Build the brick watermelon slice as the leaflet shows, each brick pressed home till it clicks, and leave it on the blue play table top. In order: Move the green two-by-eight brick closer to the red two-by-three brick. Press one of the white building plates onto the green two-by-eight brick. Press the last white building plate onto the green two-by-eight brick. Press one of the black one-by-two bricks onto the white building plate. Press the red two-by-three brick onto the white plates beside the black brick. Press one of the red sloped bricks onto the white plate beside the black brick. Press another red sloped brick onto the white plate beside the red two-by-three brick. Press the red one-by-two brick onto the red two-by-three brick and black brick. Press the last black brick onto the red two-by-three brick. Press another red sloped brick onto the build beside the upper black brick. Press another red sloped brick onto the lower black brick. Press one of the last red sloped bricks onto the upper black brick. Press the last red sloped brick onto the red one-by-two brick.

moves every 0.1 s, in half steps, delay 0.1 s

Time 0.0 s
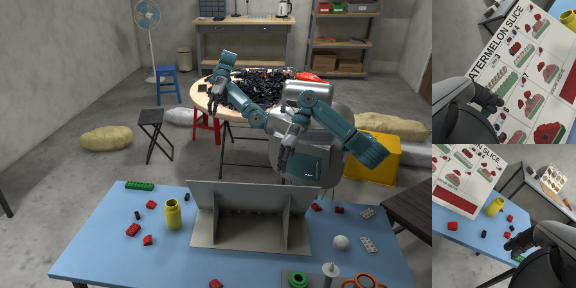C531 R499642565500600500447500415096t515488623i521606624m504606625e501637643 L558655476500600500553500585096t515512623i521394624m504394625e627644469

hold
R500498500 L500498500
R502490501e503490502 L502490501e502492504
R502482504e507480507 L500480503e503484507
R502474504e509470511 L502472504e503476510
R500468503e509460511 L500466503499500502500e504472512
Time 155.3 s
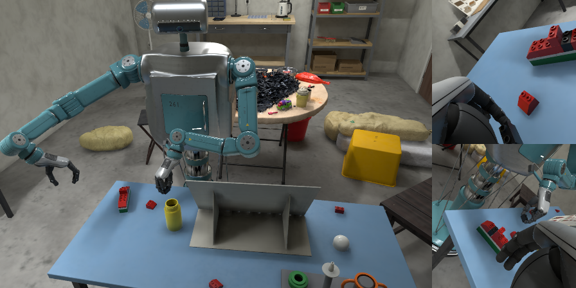C531 R350674478500600499595500530047t515516624i524578625m507578625e345621534 L438698494500600499557501582014t515474624i516433625m507456563e526651499

L405468489502564501500
L405470489502564501500
L402472487502562501500
L399472487500560503500e422440479
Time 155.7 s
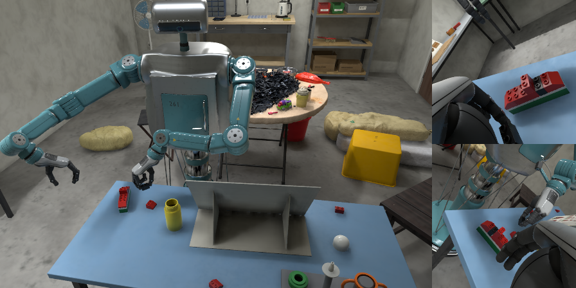C531 R350674478500600499595500530047t515516624i524578625m507578625e345621534 L415691491500600500591500542014t515474624i516433625m507456563e509638490

L407474490500550503500
L421480493500536503500e431470507
L449494496500520503500e456498518
L475506497e478512517
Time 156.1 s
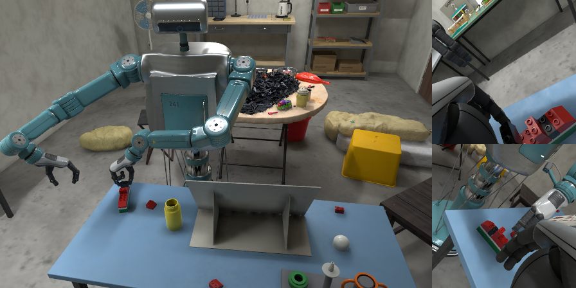C531 R350674478500600499595500530047t515516624i524578625m507578625e345621534 L399687490499600500599501516014t515474624i516433625m507456563e497631489

L493516500t503484496m500499500
L498520499
L500518500500500500500
L500512500
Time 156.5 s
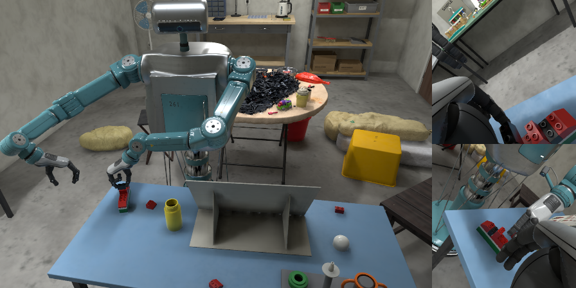C531 R350674478500600499595500530047t515516624i524578625m507578625e345621534 L397690490499600500599501515015t516474624i516433625m507455563e494633492

L500508500
L500506500
hold
hold
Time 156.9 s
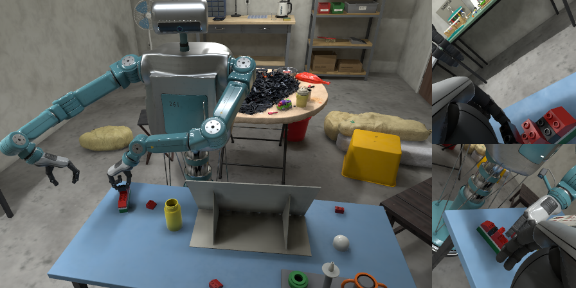C531 R350674478500600499595500530047t515516624i524578625m507578625e345621534 L397692490499600500599501515015t516474624i516433625m507455563e493634493

hold
L496506499499504502500
L496514499498506503500
L497520500498504503500
L499524502
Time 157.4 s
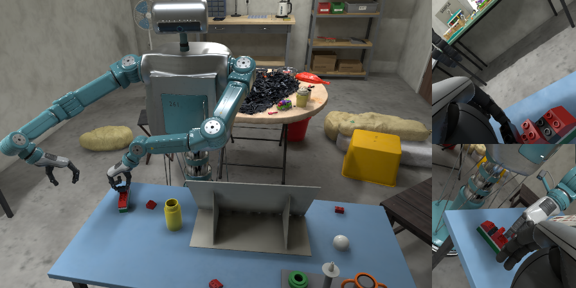C531 R350674478500600499595500530047t515516624i524578625m507578625e345621534 L397693490498600499599502512015t516474624i516433625m507455563e493635493

L500520503
L500514503
L500508503
L499506504
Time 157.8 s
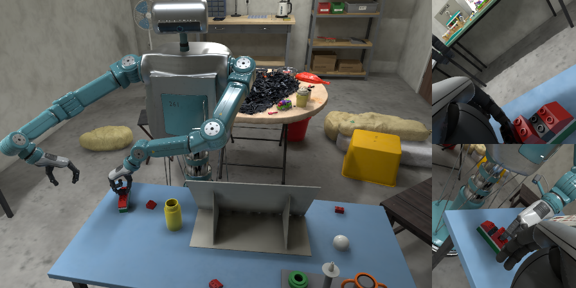C531 R350674478500600499595500530047t515516624i524578625m507578625e345621534 L397697490497600499599503512015t516474624i516433625m507455563e493637495

L500506503t500484496
L500506500
hold
hold
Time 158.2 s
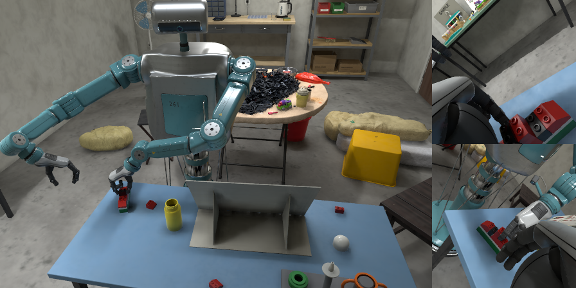C531 R350674478500600499595500530047t515516624i524578625m507578625e345621534 L397699490497600499599503512015t516474624i516433625m507455563e493637495

L501498498
L503496500
L502490501
L499484502
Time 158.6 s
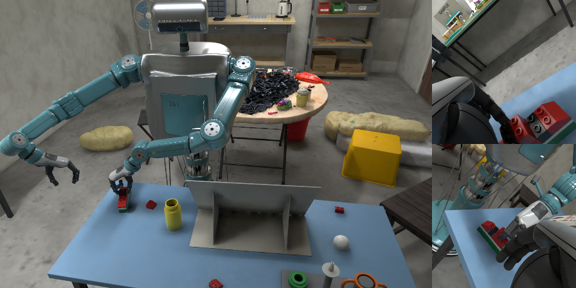C531 R350674478500600499595500530047t515516624i524578625m507578625e345621534 L397698490497600499599503512015t515474624i516433625m507455563e493637495

hold
L500496500
hold
hold
L501504498
